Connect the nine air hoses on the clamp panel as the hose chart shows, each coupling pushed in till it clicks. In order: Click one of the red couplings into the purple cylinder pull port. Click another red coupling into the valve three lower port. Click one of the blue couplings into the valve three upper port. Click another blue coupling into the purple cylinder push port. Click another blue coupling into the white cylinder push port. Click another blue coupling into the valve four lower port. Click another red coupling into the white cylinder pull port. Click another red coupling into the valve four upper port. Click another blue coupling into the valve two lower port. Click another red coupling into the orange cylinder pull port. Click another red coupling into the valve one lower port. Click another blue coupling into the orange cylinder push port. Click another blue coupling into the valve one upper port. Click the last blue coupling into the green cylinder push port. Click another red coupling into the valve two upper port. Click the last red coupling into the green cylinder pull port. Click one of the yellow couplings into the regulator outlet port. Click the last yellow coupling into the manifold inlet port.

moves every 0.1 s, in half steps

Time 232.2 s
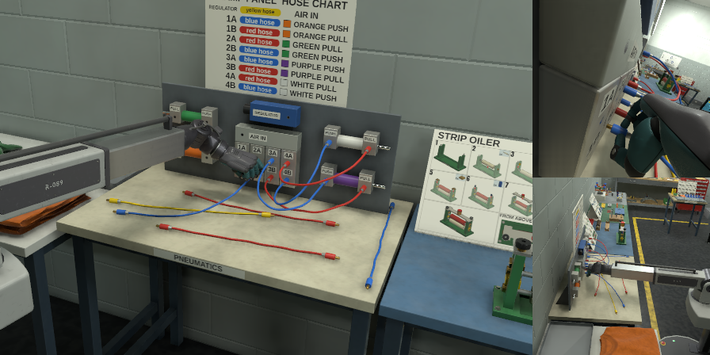C522 R495662649534591525590476464000t517536604i519558603m507532569r492528564l483530556e439624621

R503502512t505527478i506477480
R502502514
R502502514i506478481
hold
R503504510
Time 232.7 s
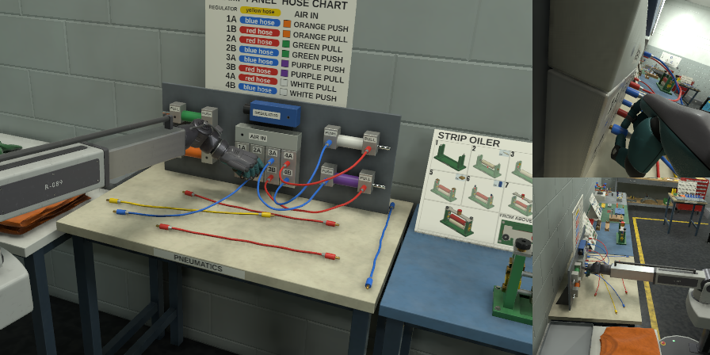C522 R496662650534590525590476464000t516536604i519558602m507532569r492528564l483530556e440624622

hold
hold
R503506512
R504506515
R503506520
R504506522
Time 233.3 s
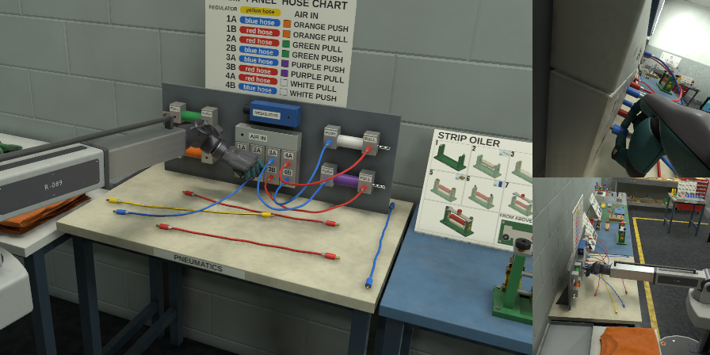C522 R496662650534590525590476464000t516537604i519558602m507532569r492528564l483530556e440624623

R504508522
R502506518
hold
hold
R499506512
R501504506
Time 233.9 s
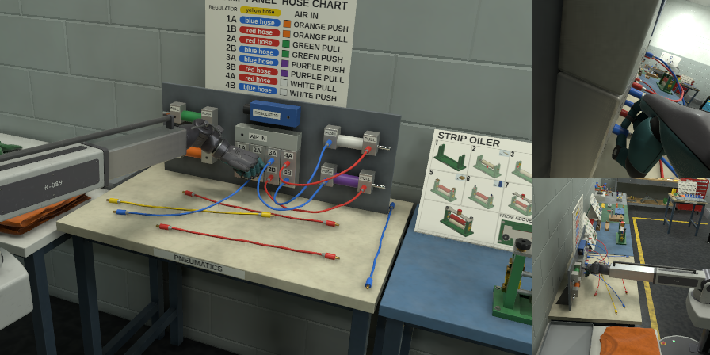C522 R496662652534590526590476463000t515537604i519558602m507532569r492528564l483530556e440624624

R500504500
R498504496
R498504496
hold
hold
R500502500t502515490i503487492
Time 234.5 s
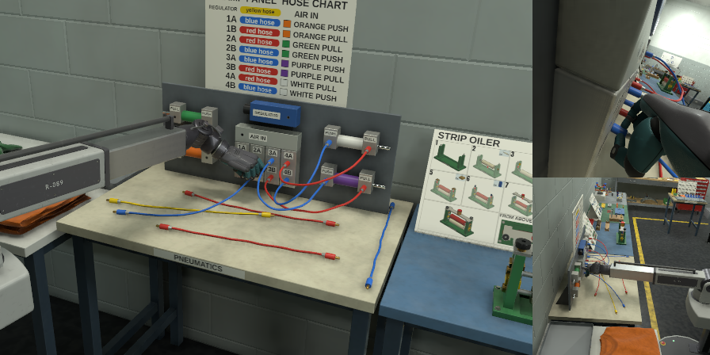C522 R496662651534591525590476464000t518536605i519558602m507532569r492528564l483530556e440624623

R500502503t499500500i500501500r500500501l500500501
Rt500499500r500500501l500500501
Rr500500499l501500500
Rt501499499i500499500r500500499l500500499
R501500498t501499499i499500500
R490486493502494501500t500495500i499504501m500500501r500500501l500500501
R476472485500486503500t500493501i499506502m500500503r500500503l500501505
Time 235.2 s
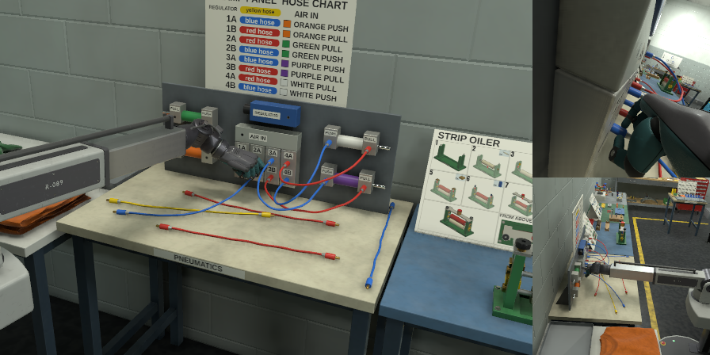C522 R495662651533591526591476465000t518533605i519562603m507532569r492528564l482530556e439623622

R457470481504472505500t500496499i499505502m500502511r499501509l501500508
R444476482506460509500i500502501m500501508r499501507l500501507
R436486483505450511500t500501499i500500501m499503511l501500507
R432494488503446512500i500499500r500501503
R430500491502446514500t500501500m499502507r500501503l500500504
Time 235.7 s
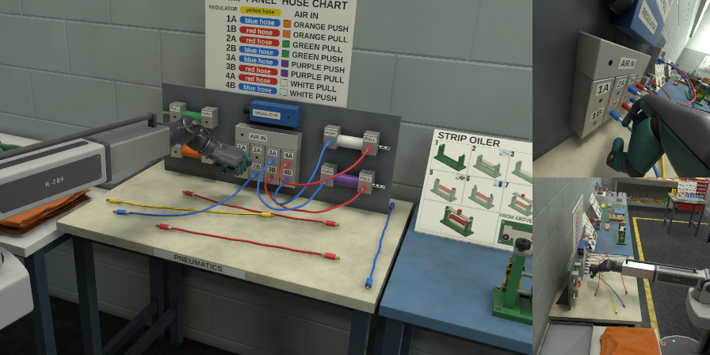C522 R480657647515592537599484499007t518529604i518566605m506535583r491530574l483531566e432617603

R429502493501446516500m500501503r500501503
R426506493501444516500m500501502r500501502l500501502
R425510495499444514500r500501502l500501502
R423514501498444513500l500501502
R426518506496444512500l500501502
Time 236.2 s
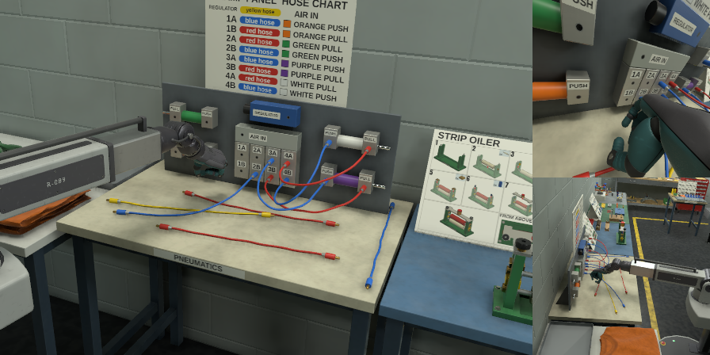C522 R459659645486592537589495546006t518530604i518566605m506536586r491531578l482531569e429616590

R445522507496444512500
R463524507495444511500
R471532509496444509500
R475540507495448506500
R484548505496462505500
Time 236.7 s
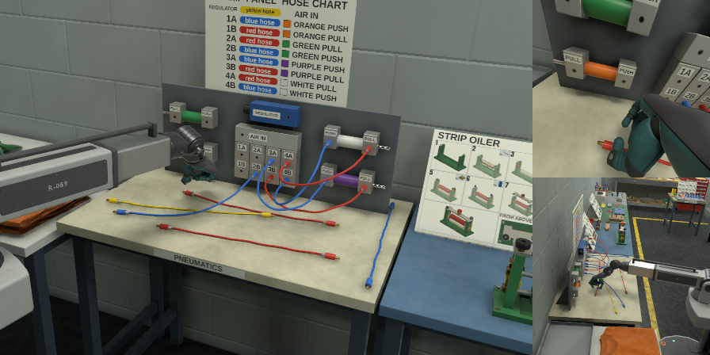C522 R448666647466592521558503582006t518530604i518566605m506536586r491531578l482532570e436620591

R493548503496478505500
R499532502499490504500
R500512500
hold
hold
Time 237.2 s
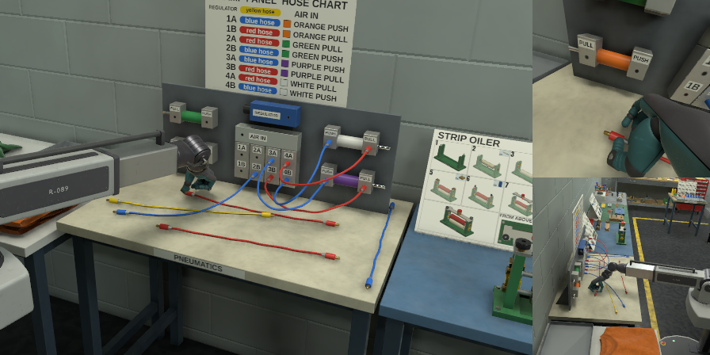C522 R446672647462591516549505587006t518530604i518566605m506536586r491531578l482532570e439625592

R500514500
R500526500
R500530500500498500500
R500526500
R500518500
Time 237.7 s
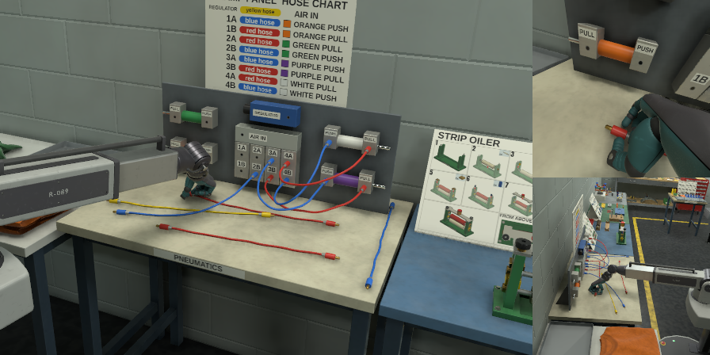C522 R446678647462591516548505588006t518530604i518565604m506536586r491531578l482532570e440630593

R500510500
hold
R500508500i499501503
hold
Ri499502503
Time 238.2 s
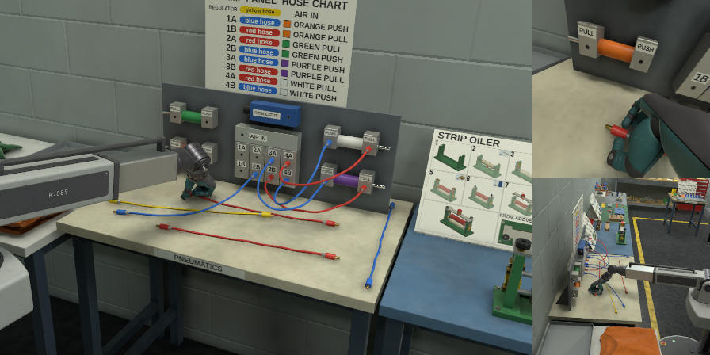C522 R446678647462591516548504587005t518530604i518564603m506536586r491531578l482532570e440630593

Rt500501500i499501503
Rt500504500i500498501
Rt500505500i500497501
Rt500505500i500496501
Ri500496500
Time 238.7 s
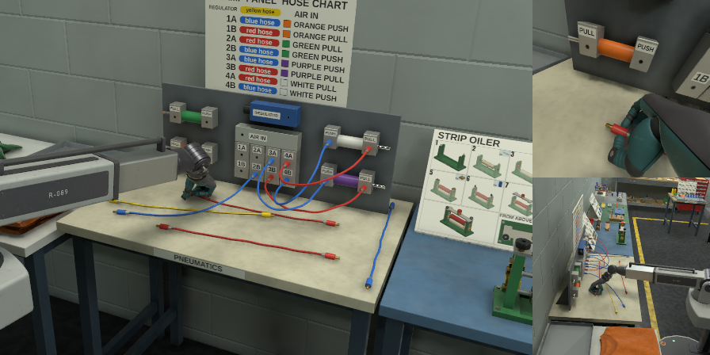C522 R446678647462591516548504587000t518534604i519561603m506536586r491531578l482532570e440630593

Rt500506496i501494497m500500499r500500498l501500500
Rt502518489i504484489m500499496r500499496l501500497
Rt503527481i506477481m500498496l501499496
Rt503527481i506477481m500498496r500499496l502499496
Ri506477481m500498496r500499496l502500496
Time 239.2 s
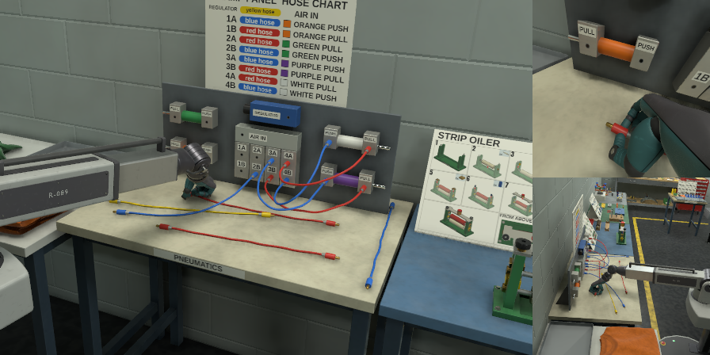C522 R446678647462591516548505587000t519536603i519558602m506534582r492530575l483531566e440631593

Rm500499496r500499496l501500496
Rm500499496r500499496l501499496
Rt503526480m500499496r500499496l500499496
Rm500499496r500499496l500500497
R495490504m500499496r500499496l500500498
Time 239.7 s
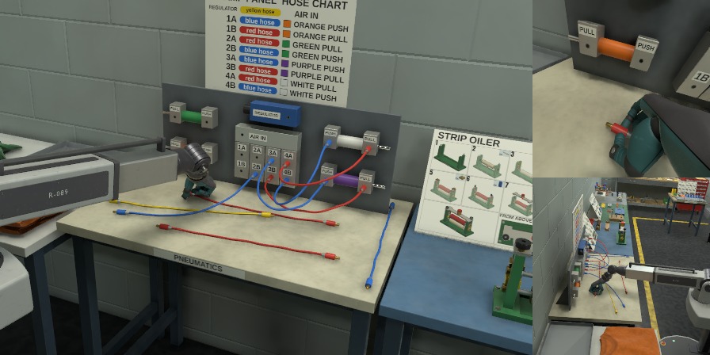C522 R446678646462591516548505587000t519536603i519559603m506533576r492529569l483530560e440630593

R484466508m500499496r500499496l500501498
R467442515501498498500t503524482i506478482m500499496r500500496l500501498
R450432521500496497500t502520486i504481486m501499496r500500496l500500497
R441430524500494497500t501516489i503484490m501500496r500500496l501500497
R436432527500494497500i503485490l501500499
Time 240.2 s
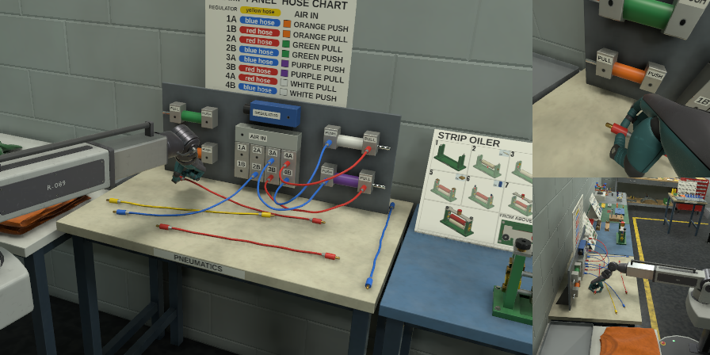C522 R436665650464592515546504589000t518536604i519559603m507531570r492528564l483531555e431619596

R433432528501494498500t502518487i503482487m500501499
R432432525501494498500t503521485i504479484l500500502
R434432523501496498500t504523482i505477481r500501499
R434428523501496498500t504526480i505476479m500500501
R438428521501496498500t504526479
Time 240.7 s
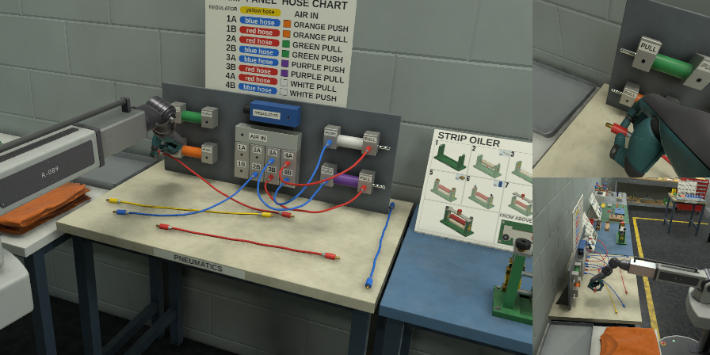C522 R420649656465593514543503590000t518536604i519559603m507532569r492528563l483531556e416604601

R440424518501496498500i506476479
R443422513502496501500
R447416511502496501500
R453412508502496501500
R459412505
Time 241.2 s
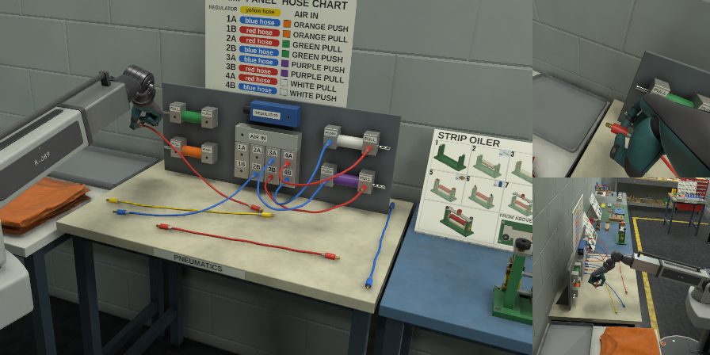C522 R403626660466593514539501592000t518537604i519559603m507532570r492529563l483531556e404586604

R467408501
R472404494500498503500
R480404490502500504500
R487404488502500504500
R493402483502500504500
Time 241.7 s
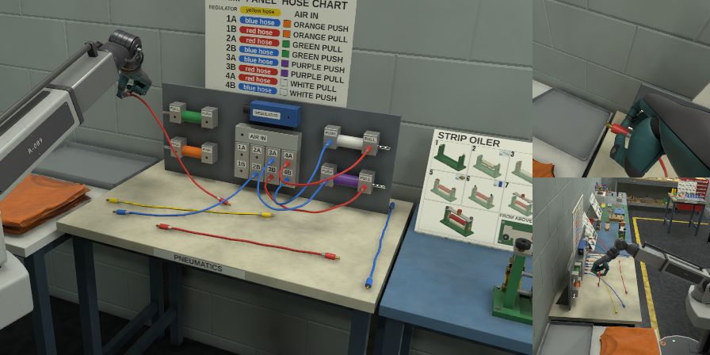C522 R396601659464592515539501592000t518537604i519559603m507532570r492529563l483531556e399566602

R498402479
R506404475500500503500
R512406474501502506500
R521406468
R526410464
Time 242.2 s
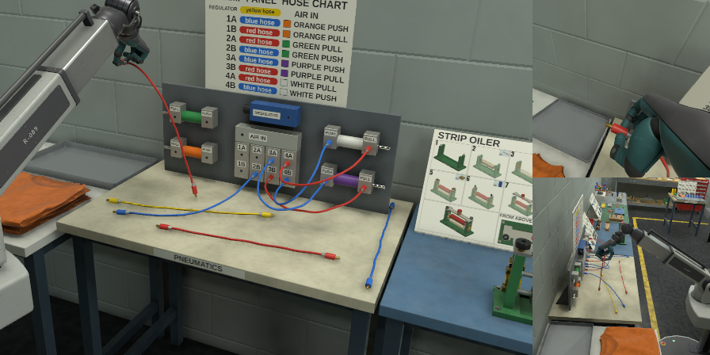C522 R397576652462591516540501592000t518537604i519559603m507532570r492529563l483531556e401545597

R535416461500500503500
R543420457499500504500
R551428453499498504500
R558436451
R565448448
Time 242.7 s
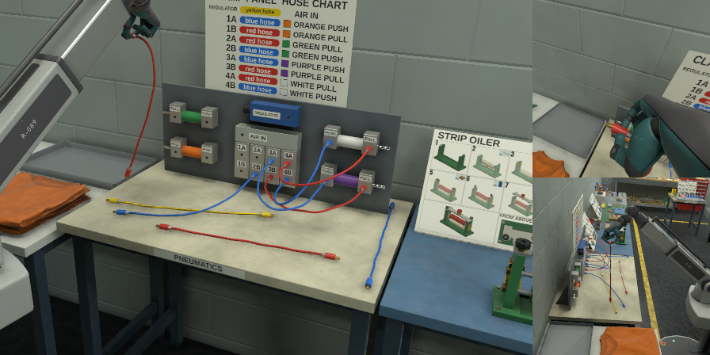C522 R408556640460590516540501592000t518537604i519559603m507532570r492529563l483531556e411528588

R573456447499498502500
R579466446
R580476447
R580486447
R585494448498498499500t504524482i506478481
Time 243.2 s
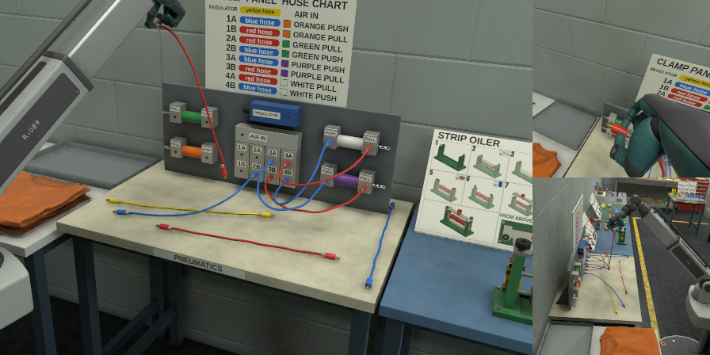C522 R426548628459590516539502592000t518537604i519559603m507532570r492529563l483531556e429520576

R586504449t503521485i505479484
R588510450497500498500t504523482i506478482
R587522455497504498500t504526480i506476479
R587532459497508498500t504526479
R578548470497516498500
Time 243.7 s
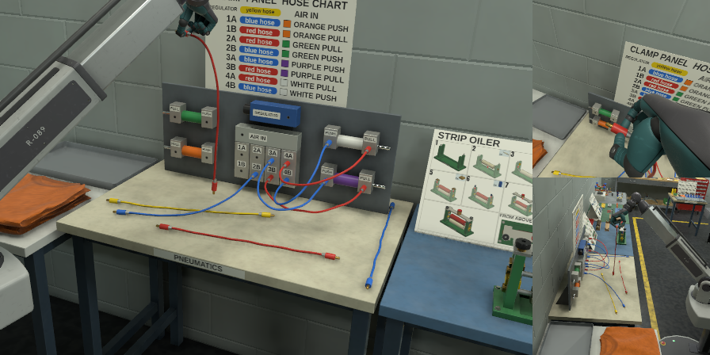C522 R450552614460590515541503591000t519537604i519559603m507532570r492529563l483531556e447523566

R565562485497522498500
R541574505495530496500
R512576524496534495500
R490574537498536496500
R477568542497536498500
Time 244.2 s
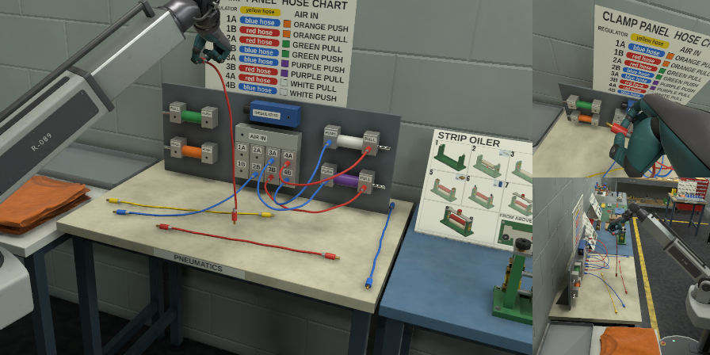C522 R459570616466591522563504578000t519537604i519559603m507532570r492529563l483531556e446538566

R469566547498534499500
R463562547498534499500
R460562548498532499500
R459558547498532499500
R458560544498530499500
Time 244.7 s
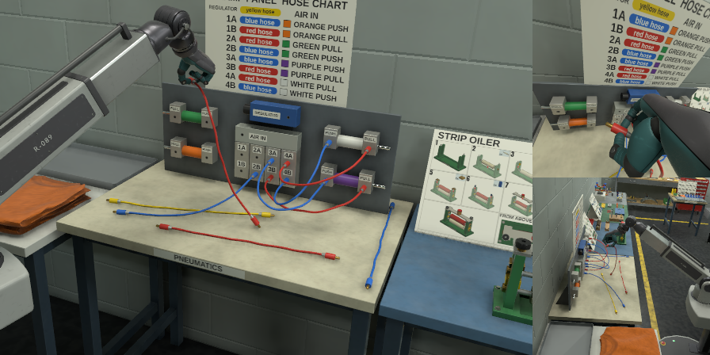C522 R450586628474592530583505556000t519537604i519559603m507532570r492529563l483531556e428552577

R457560543498530499500
R457562543500530500500
R457562543500530500500
R455564542499530502500
R456562540499528502500
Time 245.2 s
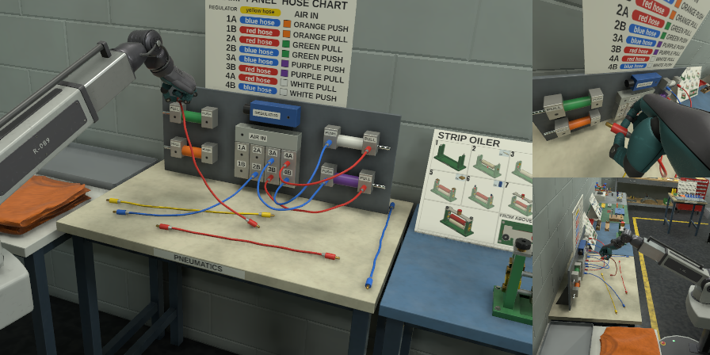C522 R438602639482592535595506532000t519537604i519559603m507532570r492529563l483531556e411566589

R457564538499528502500
R457566538499528502500t503525480
R459568537499528502500t502523483i505478482
R461570536500528500500t502522484i505479483
R464572536500530500500t502520486i504480485
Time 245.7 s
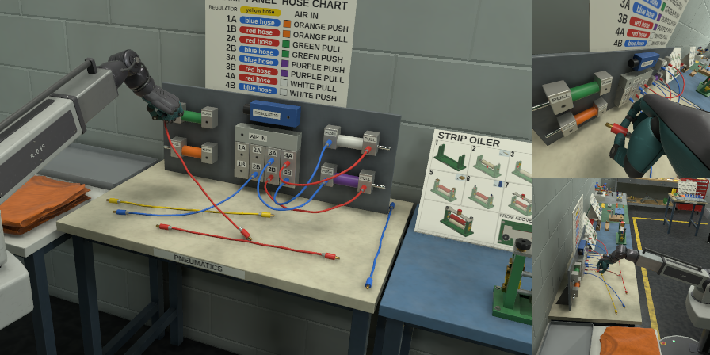C522 R427620649491592538600507507000t518536604i519559603m507532570r492529563l483531556e397580601

R467572535499530502500t502518488i504482487
R473574534499528502500i504482486
R479580536499528502500t502514491i503485490m500500499l501500500
R487582538499528502500t502512493i503487492
R498580540499526502500t502514491i503486490l501500501
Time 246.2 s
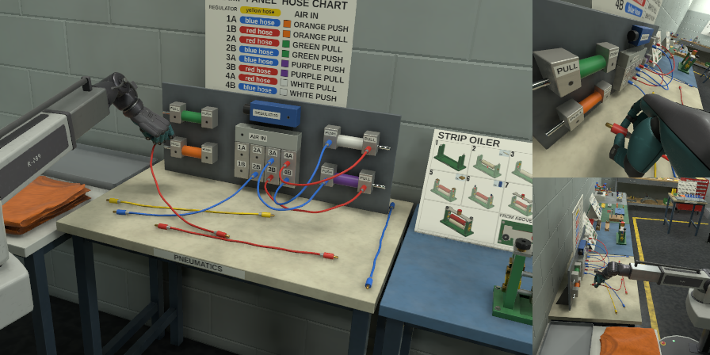C522 R421638657499592539598508483000t518536604i519559603m507532569r492529563l483531556e387597617

R512576545498524503500t502518488i504483488
R523570554496520502500t501516490i503485490
R526554556497514500500t502518489i504483488m500500501
R524534549500508500500t502520486i504481485
R518518533t503522485i504480484
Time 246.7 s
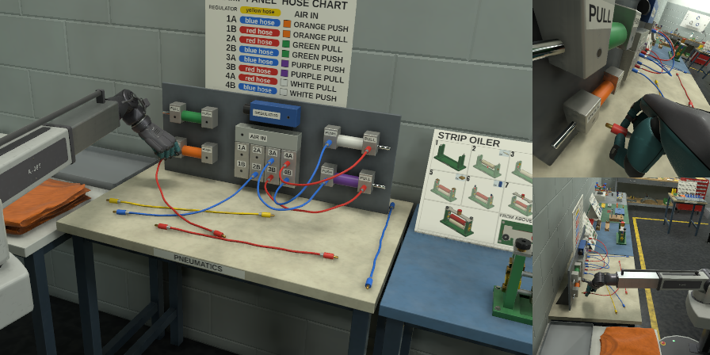C522 R425656672505593537593509465000t518536604i519559603m507532569r492529563l483531556e390609635

R509506514t503519488i504482487
R503500502500500500500t502515491i503486491m500500499l501500500
R501498498t502512492i502488492
Rl500500501
hold
